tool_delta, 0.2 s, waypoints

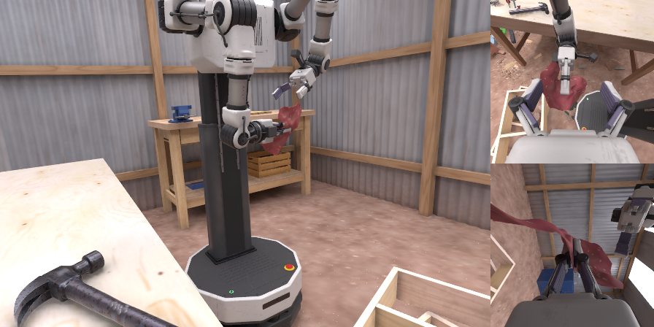R 130 105 990, 76 0 65, 0 -100 0, 2. L 136 4 1019, -64 54 -55, -65 0 76, 96. Camera 1035, -1 22 98, 100 6 0

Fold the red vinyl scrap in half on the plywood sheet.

R499500500500500500501 L486533527500536500500
